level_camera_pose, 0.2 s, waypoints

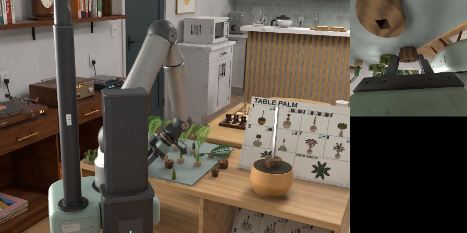R -116 649 1559, -68 72 -14, 21 0 -98, 50. Base. Camera 686, 0 28 96, 100 -2 0
R471662640432572486521500402050 B500500500

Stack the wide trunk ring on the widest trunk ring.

R471662640433572486521501402015
